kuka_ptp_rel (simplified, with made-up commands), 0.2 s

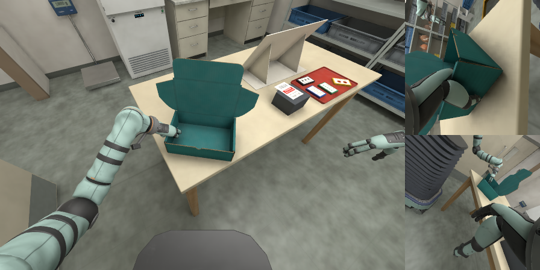R joints 14 79 -2 73 150 -109 -57, 396 -526 884, 1 0 -100, 20 98 1, 72, tips 13 -3 104, 18 82 105, 3 82 105. L joints 33 22 -12 96 80 -92 -44, 534 126 808, 42 0 -91, 0 100 0, 4, tips 11 -32 103, 18 -47 104, 3 -50 104. Torso joints 219. Base. Head 0 45. Camera 150 -2 1333, 59 0 -80, 0 -100 0

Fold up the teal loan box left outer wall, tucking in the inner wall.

R: PTP_REL {A1 -0.32, A2 0.09, A3 0.23, A4 0.18, A5 0.06, A6 0.10, A7 -0.07}
R: GRIP(71.9)
L: PTP_REL {A1 -0.10, A2 0.04, A3 -0.01, A4 0.27, A5 -0.01, A6 -0.06, A7 0.14}
L: GRIP(0.0)
SET_base({forward 2.8, left -65.7, turn_left 5.11})
